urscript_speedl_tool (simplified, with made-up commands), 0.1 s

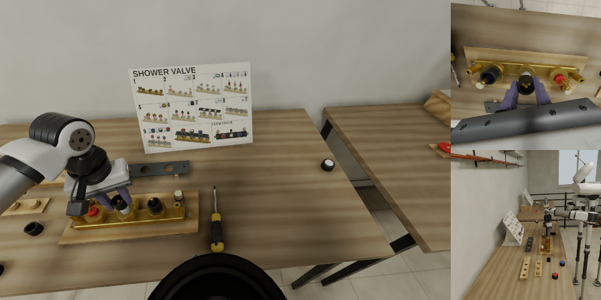R -263 439 236, 0 100 0, -92 0 -39, 30. Base. Head -6 47. Camera 559, 0 73 68, 100 0 0

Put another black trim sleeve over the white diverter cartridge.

speedl(in_tool([0.002, 0.001, 0.013, 0.00, 0.00, 0.00]), a=5)
rq_move(199)
set_base([0.000, 0.000, 0.00])
set_head([0.00, 0.00])
